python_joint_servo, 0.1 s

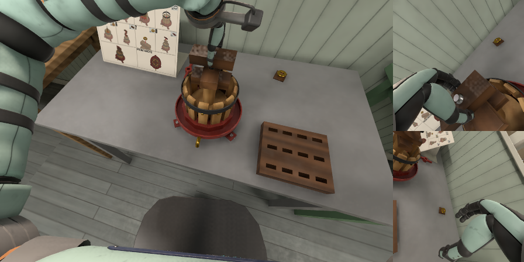R joints 108 117 -63 117 132 -90 32, 435 -387 365, 8 -19 -98, 93 37 0, 61, tips 12 3 104, 20 76 106, 5 76 106. L joints 107 41 -60 106 105 -114 111, 515 -10 274, 1 1 -100, -98 21 0, 39, tips 12 -13 104, 20 -65 105, 5 -65 105. Torso joints 164. Base. Camera 186 4 497, 46 5 -89, 7 -100 -2
right.servo_j([1.891, 2.037, -1.102, 2.049, 2.298, -1.570, 0.559])
right.gripper.move(0.061)
right.move_thumb(0.012, 0.003, 0.104)
right.move_index(0.020, 0.076, 0.106)
right.move_middle(0.005, 0.076, 0.106)
left.servo_j([1.861, 0.723, -1.046, 1.855, 1.825, -1.989, 1.929])
left.gripper.move(0.039)
left.move_thumb(0.012, -0.013, 0.104)
left.move_index(0.020, -0.065, 0.105)
left.move_middle(0.005, -0.065, 0.105)
torso.move(0.164)
base.move(0.000, 0.000, 0.000)

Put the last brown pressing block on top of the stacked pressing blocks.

right.servo_j([1.890, 2.038, -1.104, 2.051, 2.296, -1.565, 0.557])
right.move_middle(0.005, 0.076, 0.105)
left.servo_j([1.838, 0.720, -1.064, 1.873, 1.790, -1.969, 1.935])
left.gripper.move(0.024)
left.move_thumb(0.014, -0.029, 0.102)
left.move_index(0.019, -0.056, 0.104)
left.move_middle(0.006, -0.056, 0.103)
torso.move(0.165)
